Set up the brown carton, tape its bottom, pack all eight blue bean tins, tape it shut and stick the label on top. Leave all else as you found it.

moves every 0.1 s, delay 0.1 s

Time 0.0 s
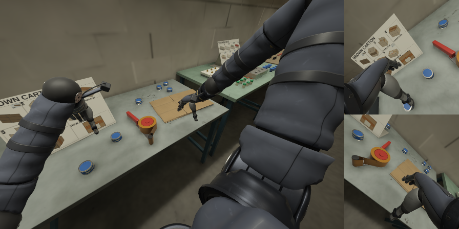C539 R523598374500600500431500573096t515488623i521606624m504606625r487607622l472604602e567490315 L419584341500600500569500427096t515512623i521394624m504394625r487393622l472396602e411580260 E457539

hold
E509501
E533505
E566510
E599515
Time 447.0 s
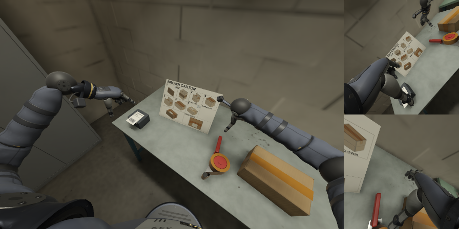C547 R589631355499600494579505561096t515469612i521623612m504624613r488625610l471620589e619584278 L446595351514598510420517442071t515512623i515396624m506456574r490459566l479461559e379587276 E509547

hold
hold
hold
L496508502502499498500t500496501i500505501
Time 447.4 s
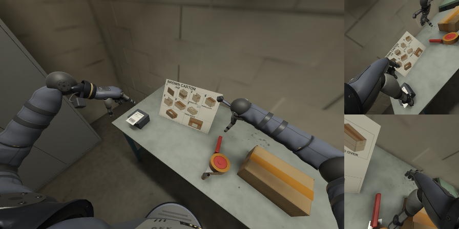C547 R589632354498600494579505561096t515469612i521623612m504624613r488625610l471620589e619584276 L445595351514599510420517442071t515512623i515396624m506456574r490459566l479461559e378587275 E509547

L492519508504497495500t500489501i500512501
L488531513507496493500t500489501i500512501
L484539515509495491500t500488500i500508499
L482543516510494490500t500489500i500509499
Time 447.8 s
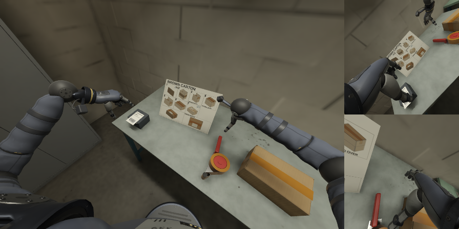C547 R589632354498600494579505561096t515469612i521623612m504624613r488625610l471620589e619584277 L443602354520597516424526441055t515502624i515408626m506456574r490459566l479461559e379593270 E509547

L481543516511494490500t500488500i500510500
L482543517511494491500t500488500i500512500
L483544517510494491500t500489500i500512500
L483544517510494491500t500490500i500510500
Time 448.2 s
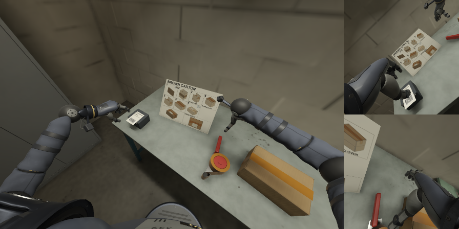C547 R589632354498600494579505561096t515469612i521623612m504624613r488625610l471620589e619584277 L435621362532589533434546440036t515489624i515419626m506456574r490459566l479461559e387608259 E509547

L483544516510494491500t500492500i500505500
L482543517510494490500t500499499i500504499
L482543517510494490500t501486497i501517496m500500498r500500498l500500499
L483544517510494491500t500499500i500502500m501500500r500501500l501500500
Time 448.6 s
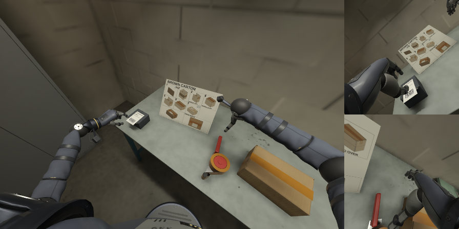C547 R589632354499600494579505561096t515469612i521623612m504624613r488625610l471620589e619584277 L428639370541578548448563443021t515479624i516428625m506456574r490459566l479461559e401621257 E509547

L484543517510494492500t501488498i501510498m500500499r500500498l500500499
L487535514508495493500t499504502i499492502m500500501r500500501l500500501
L491525509505497495500t500504501
L495513504503498498500m500500501
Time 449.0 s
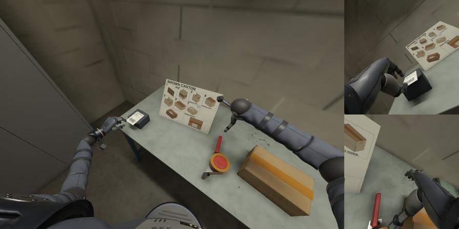C547 R589632354499600494579505561096t515469612i521623612m504624613r488625610l471620589e619584277 L421656377546564562462577449008t516470623i516437624m506456573r490460565l479461559e415626266 E509547

hold
hold
hold
L503504504500499500500
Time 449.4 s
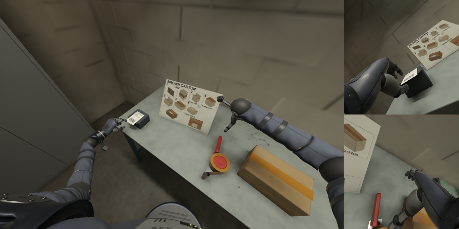C547 R589632354499600494579505561096t515469612i521623612m504624613r488625610l471620589e619584277 L420659378546561564464579450018t515477624i515430626m506456574r490460566l478461560e417626269 E509547

L507508508500498500500
L510508511
L510506512500499500500
L510503513500499500500
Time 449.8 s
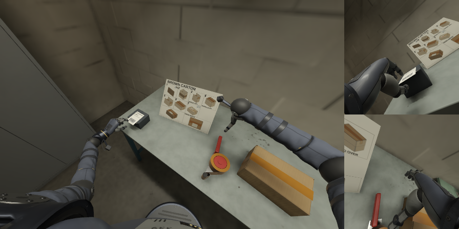C547 R589632354499600494579505561096t515469612i521623612m504624613r488625610l471620589e619584277 L423662381545561565465579450018t515477624i515430626m506456574r490460566l478461560e419626272 E509547

L508502512
L505500508
hold
hold
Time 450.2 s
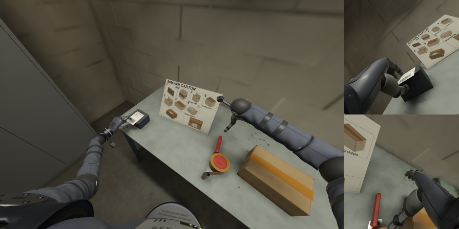C547 R589632354499600494579505561096t515469612i521623612m504624613r488625610l471620589e619584277 L426663386545561565465579450018t515477624i515430626m506456574r490460566l478461560e421625277 E509547

L499500499t500495500i500505500
Lt500494500
Li500506500
L500500500t500495500i500506500
